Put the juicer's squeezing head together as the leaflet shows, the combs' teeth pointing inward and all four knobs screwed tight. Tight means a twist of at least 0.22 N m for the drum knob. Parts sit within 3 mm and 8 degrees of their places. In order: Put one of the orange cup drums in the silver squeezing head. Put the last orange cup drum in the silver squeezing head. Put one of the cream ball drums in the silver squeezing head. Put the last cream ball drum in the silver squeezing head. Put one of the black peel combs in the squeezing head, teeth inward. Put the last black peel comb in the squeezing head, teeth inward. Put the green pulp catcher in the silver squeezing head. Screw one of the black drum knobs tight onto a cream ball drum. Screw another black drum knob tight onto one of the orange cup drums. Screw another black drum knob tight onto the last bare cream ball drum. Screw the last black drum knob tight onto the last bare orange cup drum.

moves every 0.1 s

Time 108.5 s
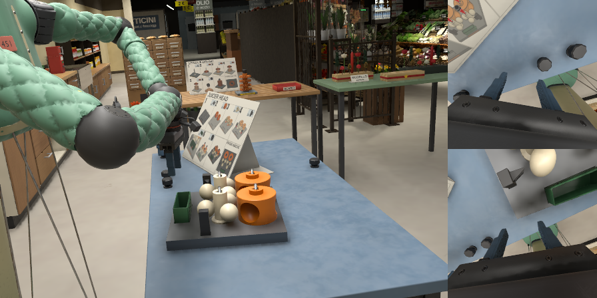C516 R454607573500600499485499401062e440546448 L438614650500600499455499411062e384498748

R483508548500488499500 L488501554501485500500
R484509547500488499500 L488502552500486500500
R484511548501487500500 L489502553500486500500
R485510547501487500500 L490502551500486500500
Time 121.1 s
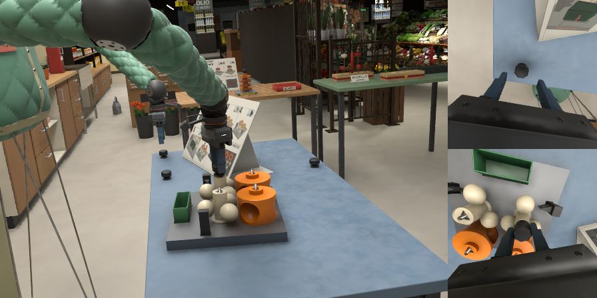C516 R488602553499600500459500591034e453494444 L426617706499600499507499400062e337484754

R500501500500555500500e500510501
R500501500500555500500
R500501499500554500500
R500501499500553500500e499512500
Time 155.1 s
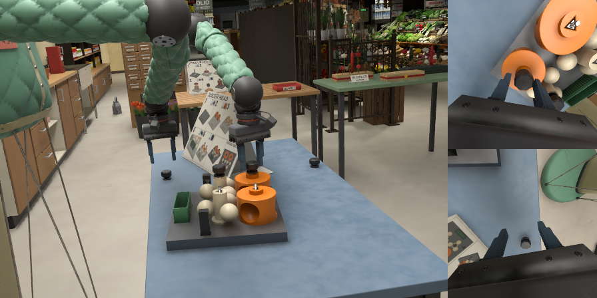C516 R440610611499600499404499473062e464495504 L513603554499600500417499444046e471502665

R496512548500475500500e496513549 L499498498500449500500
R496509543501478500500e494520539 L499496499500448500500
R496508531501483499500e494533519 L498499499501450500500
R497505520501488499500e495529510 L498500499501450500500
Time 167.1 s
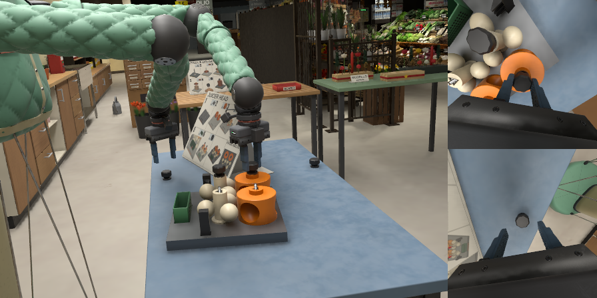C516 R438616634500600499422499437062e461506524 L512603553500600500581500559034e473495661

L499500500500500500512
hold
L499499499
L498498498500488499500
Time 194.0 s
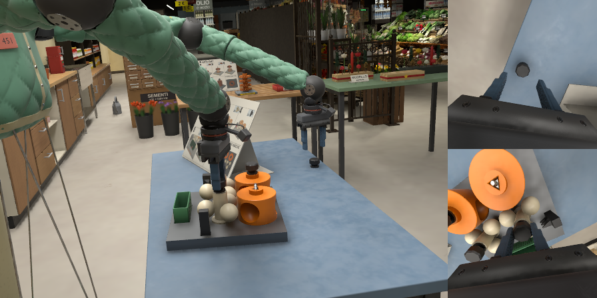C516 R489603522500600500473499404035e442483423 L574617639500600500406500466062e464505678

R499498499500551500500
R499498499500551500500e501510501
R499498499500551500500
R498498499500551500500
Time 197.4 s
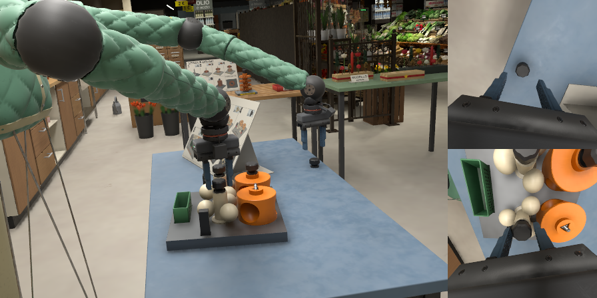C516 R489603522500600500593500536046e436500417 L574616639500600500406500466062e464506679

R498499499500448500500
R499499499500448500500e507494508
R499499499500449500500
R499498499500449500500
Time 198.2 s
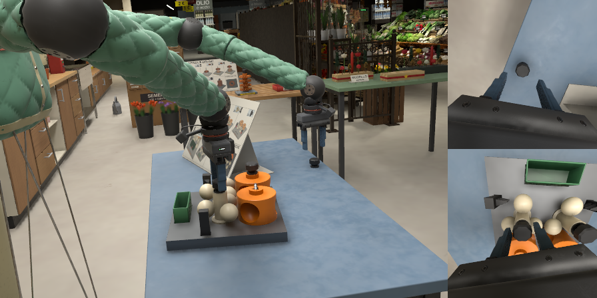C516 R489603522499600500463499593046e439493419 L574617639500600500406500466062e464506679

R499499499500449500500
R499498499500448499500e506496508
R498499499500448500500
R498498499500449500500e505497507
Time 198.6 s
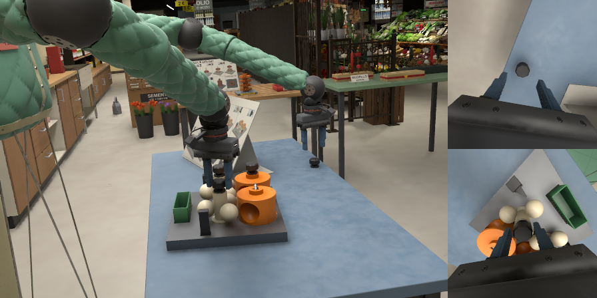C516 R489603521499600500408500539046e440489420 L574617639500600500406500466062e464506679

R499498499501449500500
R499498499500449500500
R498500499500448500500e506497508
R498499500500449500500
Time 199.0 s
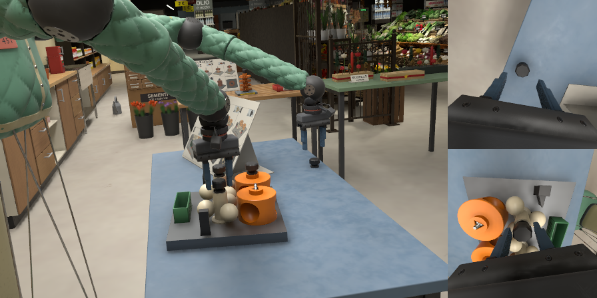C516 R489603521500600500407500463046e441486422 L574617639500600500406500466062e464506679

R499498500500449500500
R499498499500448500500e505499508
R499498499500449500500
R499498499500449500500
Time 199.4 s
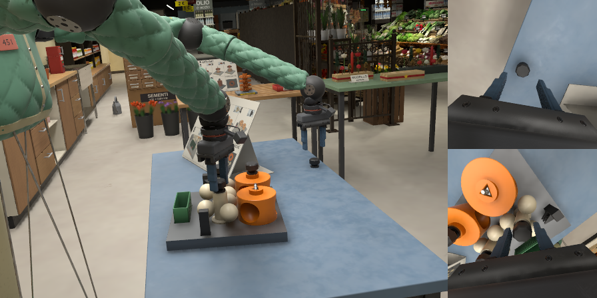C516 R489603522500600499460499408046e442483423 L574617639500600500406500466062e464506679

R499499499500452500500e505499507
R499499499500472500500
R498498499500491500500
hold
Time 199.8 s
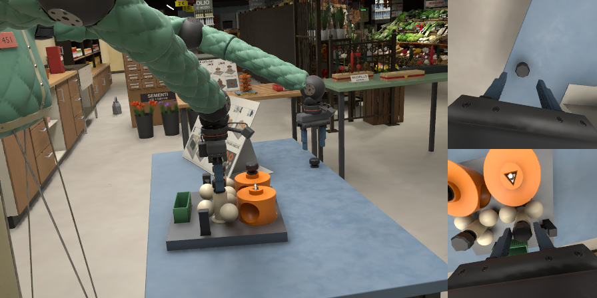C516 R490603522500600500505500400046e442481424 L574617639500600500406500466062e464505678

R499498500500500500500
R499499499
hold
hold
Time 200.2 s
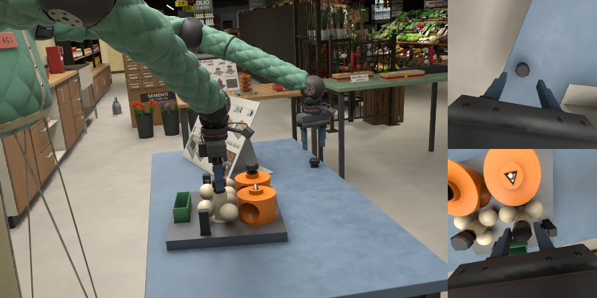C516 R489603522500600500505500400046e442481424 L574617639500600500406500466062e464505678

hold
R498499500500500500460
R499499500500500500460
R499498499500500500460
R499498499
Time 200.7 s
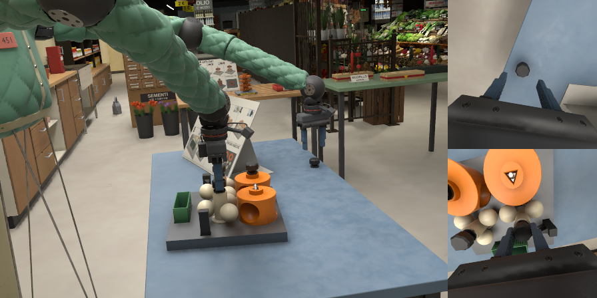C516 R489603522500600500505500400034e442482424 L574617639500600500406500466062e464505678

R499498499500512500500
R499499499500532500500
R499499499500547500500e501510502
R499499499500551500500
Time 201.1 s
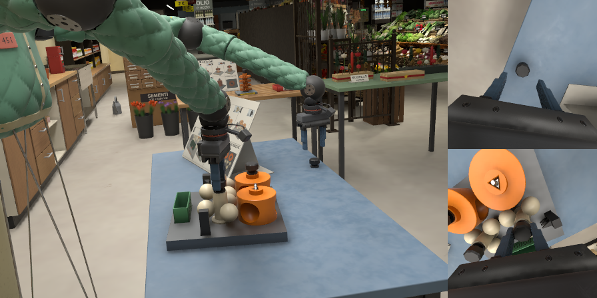C516 R489603522500600500465499406034e442483423 L574617639500600500406500466062e464505678

R499499499500551500500
R499499499500551500500e502511503
R499499499500551500500
R499499499500551500500
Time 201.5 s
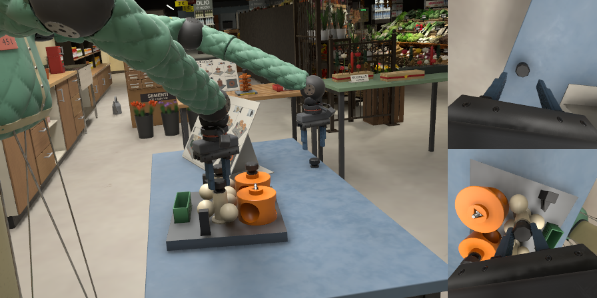C516 R489603522499600500409499458034e441486422 L574617639500600500406500466062e464506679

R499499499500551500500e502510503
R499499499500550500500
R499499499500552500500
R499499499500551500500
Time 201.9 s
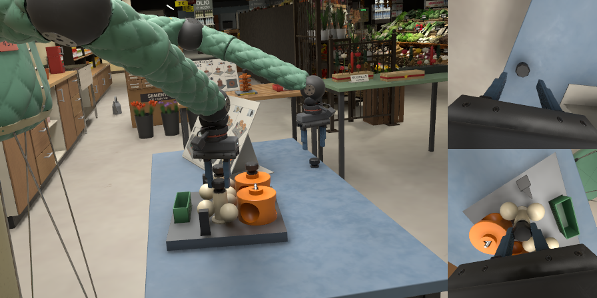C516 R489603522499600500406499535034e440489420 L574617639500600500406500466062e464506679

R499499499500550500500e501511502
R499499499500552500500
R499499499500552500500
R499499499500551500500e502511504
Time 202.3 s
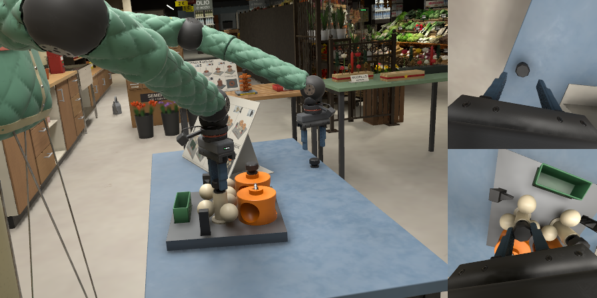C516 R489603522500600501458499591034e439493419 L574617639500600500406500466062e464506679

R499499499500550500500 L499501499500501500500
R500499499500551500500 L500508498500504500500
R500499499500551500500e501513503 L500516498500506500500
R500499499500552500500 L500521497500507500500
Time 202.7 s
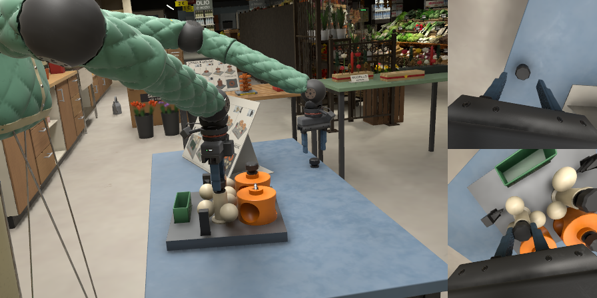C516 R489603522500600501534499594034e438496418 L574621639499600500404499471062e464509676

R500499499500550500500e501512503 L499522497501505500500
R499499499500550500500 L498519498
R499499499500551500500e500513502 L499513500500501499500
R499499499500552500500 L498509500
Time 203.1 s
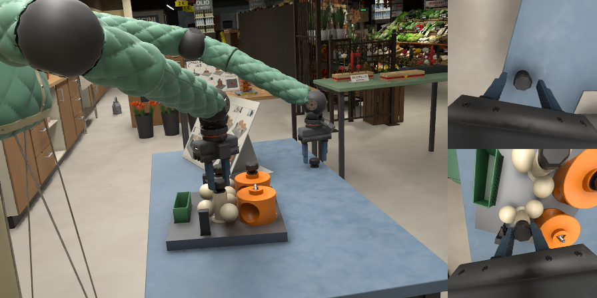C516 R489603522501600500590499544034e437500417 L575630638499600500403499476062e465515672

R499499499500540500500 L498503500
R499499499500520500500
Re503502504
hold
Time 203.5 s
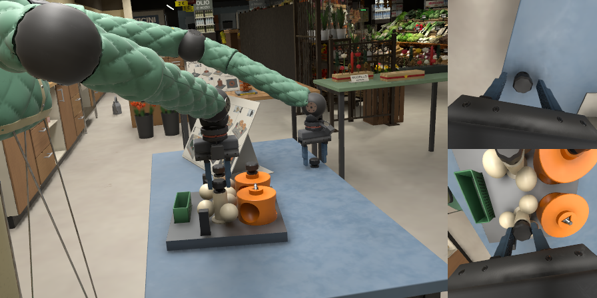C516 R489603522500600500599500510036e436502416 L575632638500600500403500476062e465516672

hold
R499499500500502500526 L499498499500500500460
L499498499500500500460
L498498500500500500460
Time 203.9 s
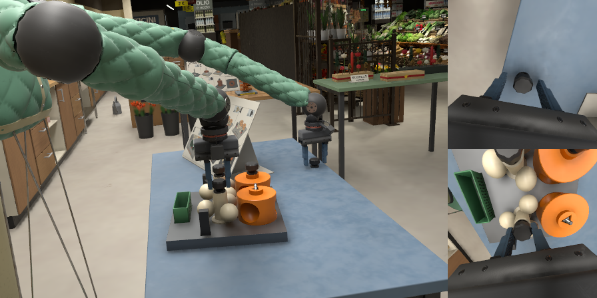C516 R489603522500600500600500510041e436501416 L575632638500600500403500476062e465517671

hold
L498497500501500500460
hold
R498491499 L497490496500498500500
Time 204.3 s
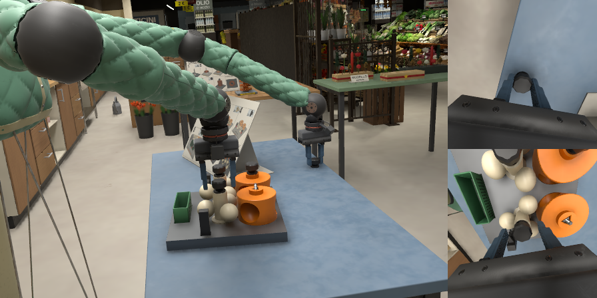C516 R489603522500600500600500509062e436502416 L575632638499600501403499476034e465516672

R497479500501499500500 L495478492500495499500e506494492
R488472506500496500500 L490471481500489499500
R472475514500492500500 L482472467500480500500
R460483519500489500500e504495504 L476477459500475501500e506490490
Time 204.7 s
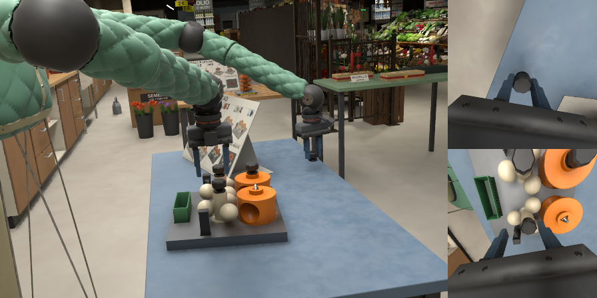C516 R483594525500600500599500515062e435497415 L571622630500600500409500458034e465508676

R455489521500487500500e506497507 L475480455500473501500e508490486
R453493523500486500500e507500509 L474481453500471500500e509491485
R454495523500487500500e508503511 L473482455500472500500e507494487
R453494524500487500500e510503513 L473481455500472500500e508493484
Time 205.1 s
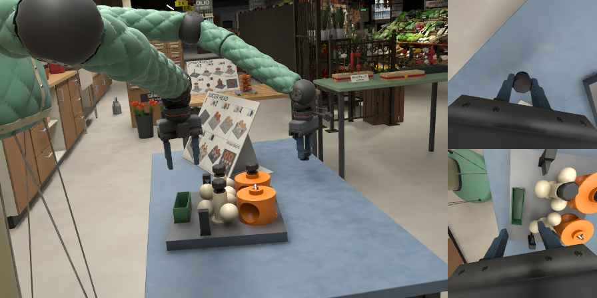C516 R466590533501600500595499532062e438495418 L561616613500600501430501428034e466500676

R451495525500486501500e511504516 L473482454500471501500e509494481
R458495522500488501500e511504516 L474483455500472501500e509495479
R467495517500490500500e509503514 L475480455500472500500e510494478
R477496512500493500500e507503510 L474480455500472500500e508493479
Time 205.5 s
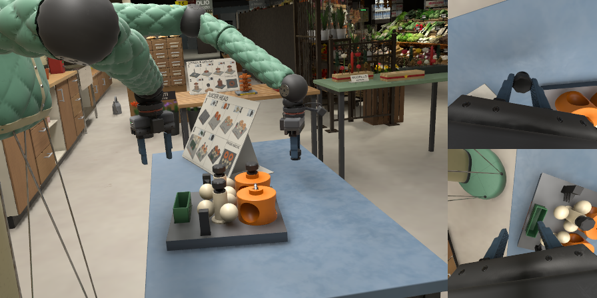C516 R445588544501600500586499551062e442496424 L549607590500600501473500404034e469494671

R486498506500496501500e503503506 L474481456499472500500e510495478
R492498502 L474482456500471500500e508495477
L473481455500471500500e509494474
R498499500 L473481456500471500500e509495473
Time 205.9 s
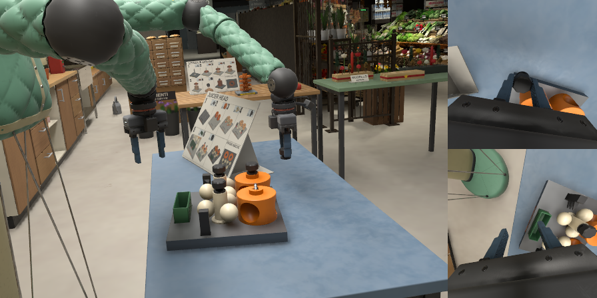C516 R441588546500600500584500554062e443496426 L538600571500600500515500401034e472488664

L474480455500472500500e509497471
L474481455500472500500e509497469
L472482453499471500500e509497466
L473489455499471500500e508499466
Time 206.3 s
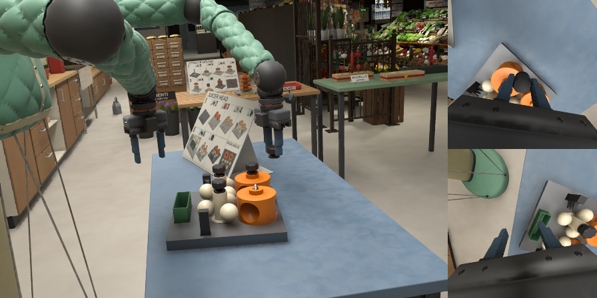C516 R441588546500600500584500554062e444496426 L527592551500600500556500417034e475483654

L473496454500470500500e508505462
L476502457500472500500e507508462
L478505461500476500500e506511464
L482504469499481500500e505511470
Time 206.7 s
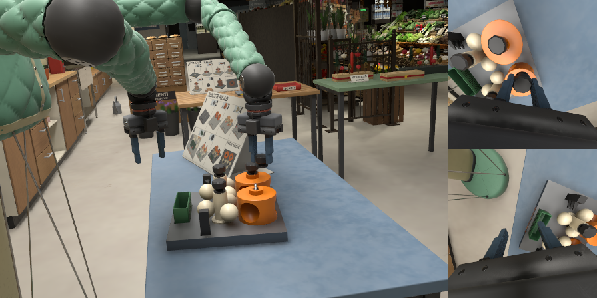C516 R441588546500600500584500554062e444496426 L518593534500600500582500443034e478483640

L485504476499485500500
L489502483500489500500
L492501487500492500500
L496501493500494500500
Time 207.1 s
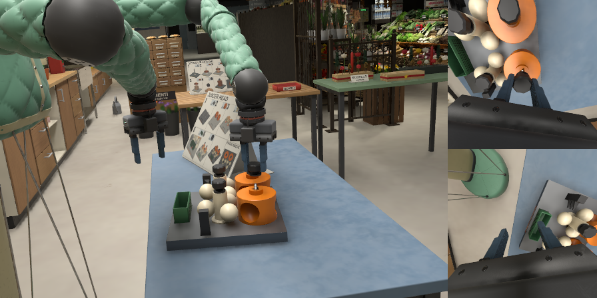C516 R441588546500600500584500554062e444496426 L513595523500600500593500463034e479485632

L497501497
L498501499500499500500
L499502500
L499503500
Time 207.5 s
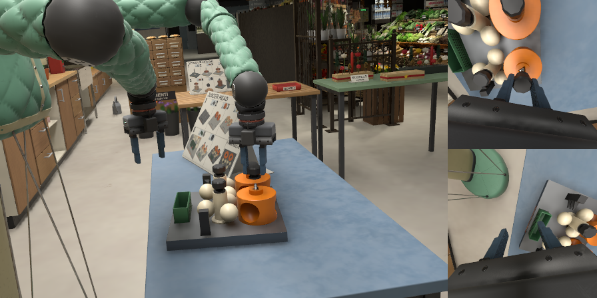C516 R441588546500600500584500554062e444496426 L512596522500600500594500466034e479486631

L499502501
L499501501
L499500501
L499500501
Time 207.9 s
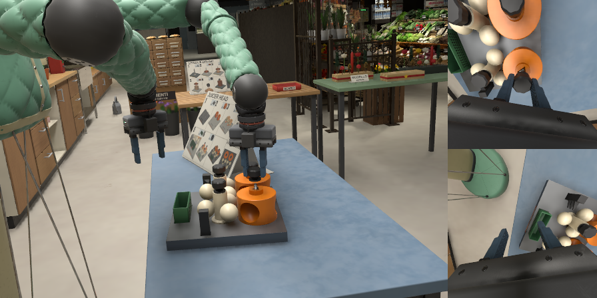C516 R441588546500600500584500554062e444496426 L512597522500600500594500466034e479487631

L499500501
hold
hold
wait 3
R499499502 L499498503
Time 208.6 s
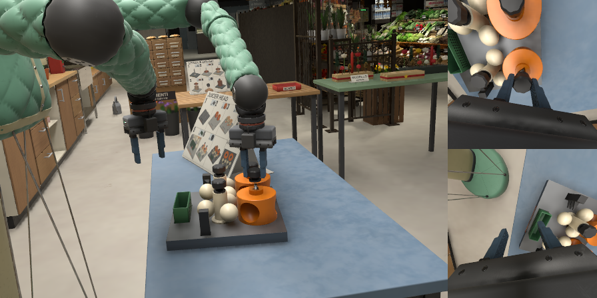C516 R441588546500600500584500554062e444496426 L512598522500600500594500466034e479487631

R499499503
hold
hold
hold
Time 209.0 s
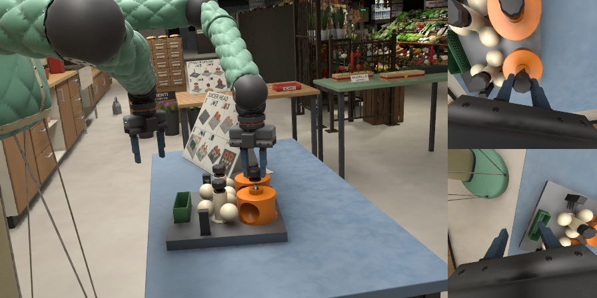C516 R441588546500600500584500554062e444496427 L512598522500600500594500466034e479487631

L499501502
L499503503
L499504503499499499500
L499503502
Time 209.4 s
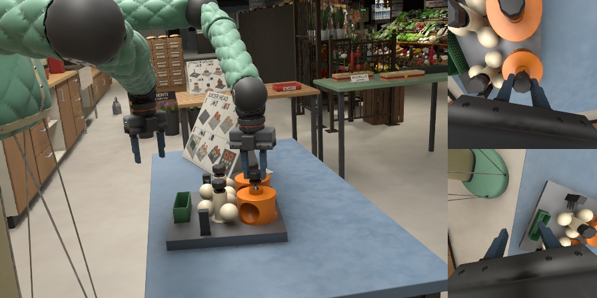C516 R441588546500600500584500554062e444496427 L513600523501600499594499467034e479488632

L498502501500500500500
L499502501
L499503501
L498503501
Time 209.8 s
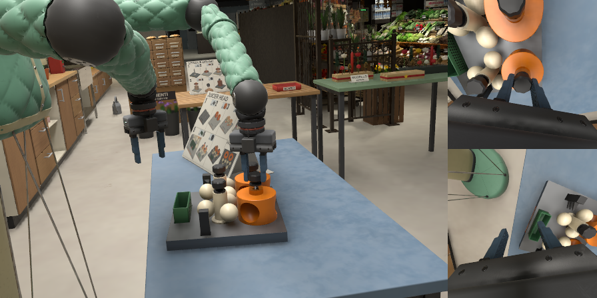C516 R441588546500600500584500554062e444496427 L512601523500600500594500466034e479489632

L499503501
L499503501
L499502501
L499501501
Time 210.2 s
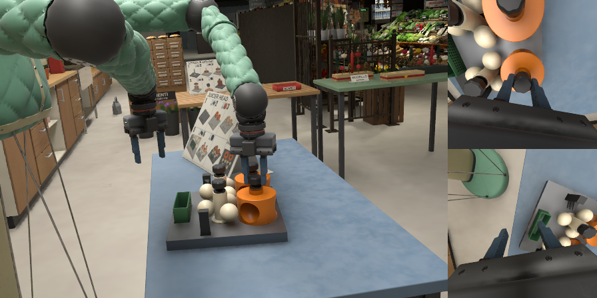C516 R441588546500600500584500554062e444496427 L513603523500600500594500466034e479490631

L499500502
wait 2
L499500502500523500500
L499500502500546500500e500508496
L499500502500554500500
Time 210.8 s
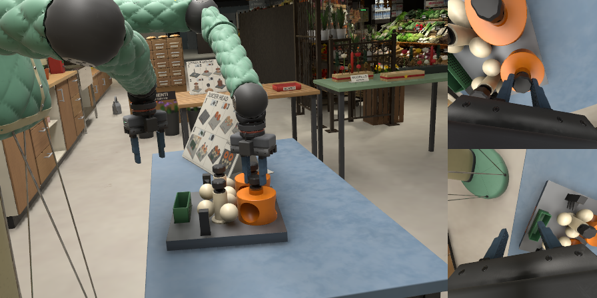C516 R441588546500600500584500554062e444497427 L513603523500600499583500445034e479491631

L499500502500554500500e500507495
L499500502500555500500
L499500502500556500500e500508495
L499500502500556500500
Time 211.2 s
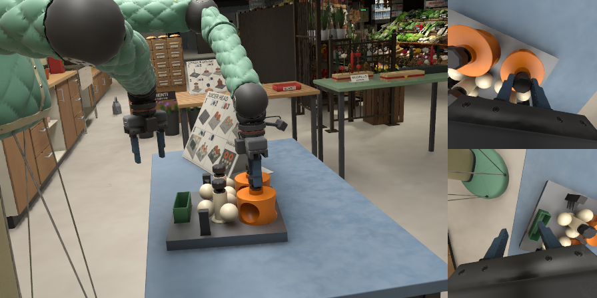C516 R441588546500600500584500554062e444496427 L513603523500600499507499400034e479491631

L499500503500555500500e500507496
L499500503500554500500
L499500503500555500500e500508496
L499499503500554500500
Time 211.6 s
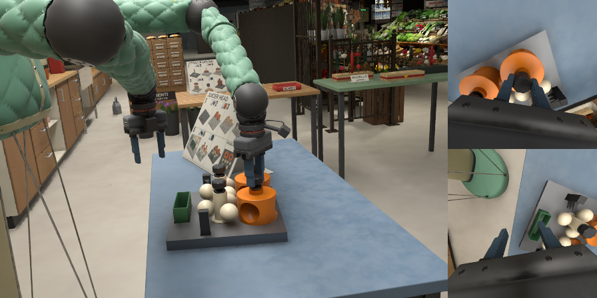C516 R441588546500600500584500554062e444496427 L513603522500600500439499421034e479491632

L499499504500555499500e500507497
L499499504500555499500e500504496
L499499504501554500500e500505494
L499500504501554500500e500507494
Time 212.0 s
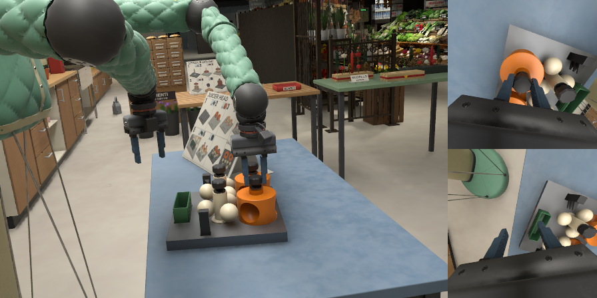C516 R441588546500600500584500554062e444496427 L513603522500600500400500492034e479491632

L499500504501555499500e500507495
L500500504501555499500e500507495
L500500504500554499500e500507496
L500500504500555499500e500507496
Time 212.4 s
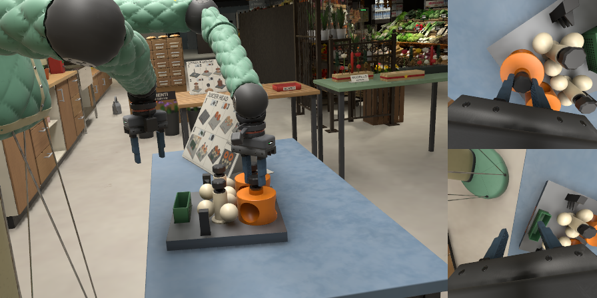C516 R441588546500600500584500554062e444496427 L513603522500600500426500567034e479491632

L500500504501555499500e500507495
L500500504500555499500e500507496
L501500503500555499500e500506495
L501500503500555499500
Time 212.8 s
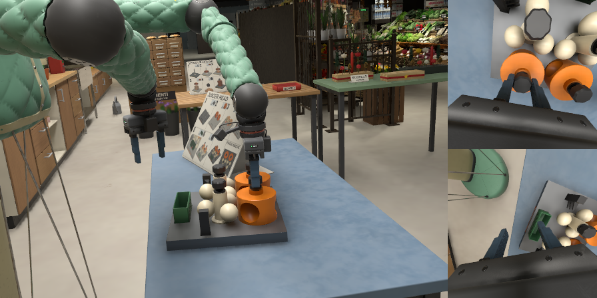C516 R441588546500600500584500554062e444496427 L512603522500600500500500600034e479491632

L500500503500554499500e500508496
L500500503500555499500
L500500503500552499500e500507496
L500500502500533499500
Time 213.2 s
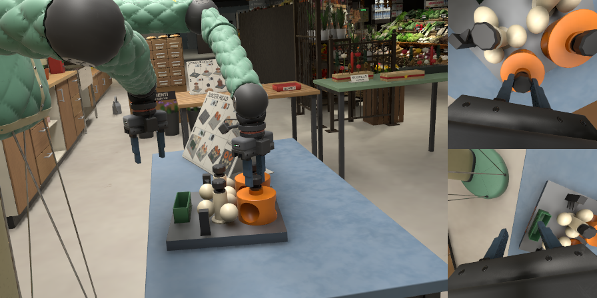C516 R441588546500600500584500554062e444496427 L512603522500600500579500561034e479492632

hold
hold
hold
L500500502500500499514
L500500502500500499512
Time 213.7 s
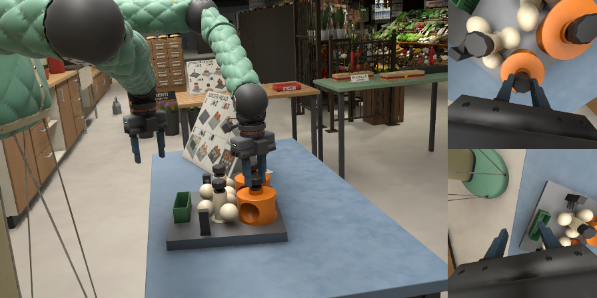C516 R441588546500600500584500554062e444496427 L512603522500600500584500554034e479492632

hold
hold
L499498502500489500500
L499497501500468500500e500505495
